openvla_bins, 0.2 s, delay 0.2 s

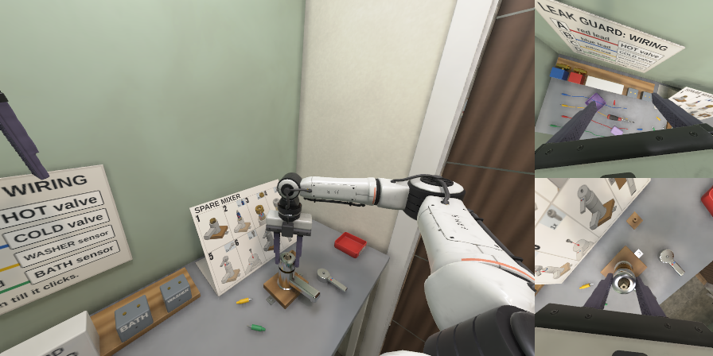R 64 265 573, 0 94 33, 98 6 -20, 52. L -398 20 232, -16 80 57, 42 -47 78, 128. Base. Camera 556, 0 -94 -33

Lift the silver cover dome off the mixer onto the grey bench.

128 113 120 128 130 129 85 128 128 128 128 128 128 255 128 128 128
